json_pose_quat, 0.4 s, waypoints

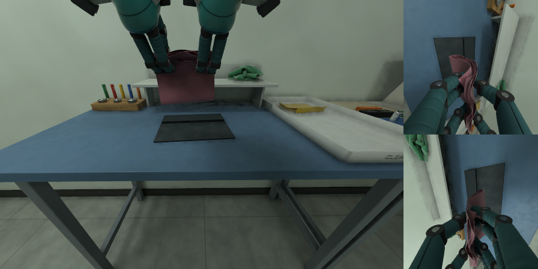R 525 -7 1061, 70 13 -70, -70 -3 -71, 0, tips 0 -10 147, 12 8 148, -12 7 148. L 523 76 1061, 71 -8 -70, 71 2 71, 0, tips 0 9 147, 12 -7 148, -12 -8 148. Base. Head 0 28. Camera 199 0 1063, 88 0 -48, 0 -100 0
{"right": {"position": [0.525, -0.007, 1.061], "rotation": [0.309, -0.677, 0.626, -0.233], "gripper": 0.000, "thumb": [0.000, -0.010, 0.147], "index": [0.012, 0.008, 0.148], "middle": [-0.012, 0.007, 0.148]}, "left": {"position": [0.523, 0.076, 1.061], "rotation": [0.301, 0.657, 0.647, 0.241], "gripper": 0.000, "thumb": [0.000, 0.009, 0.147], "index": [0.012, -0.007, 0.148], "middle": [-0.012, -0.008, 0.148]}, "base": [0.000, 0.000, 0.000], "head": [0.000, 0.497]}

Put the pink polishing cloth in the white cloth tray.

{"right": {"rotation": [0.315, -0.675, 0.625, -0.235], "thumb": [0.000, 0.006, 0.139], "index": [0.012, -0.006, 0.142], "middle": [-0.012, -0.008, 0.141]}, "left": {"rotation": [0.304, 0.656, 0.646, 0.245], "thumb": [0.000, -0.009, 0.139], "index": [0.012, 0.007, 0.142], "middle": [-0.012, 0.006, 0.142]}, "base": [0.015, -0.071, 0.005]}
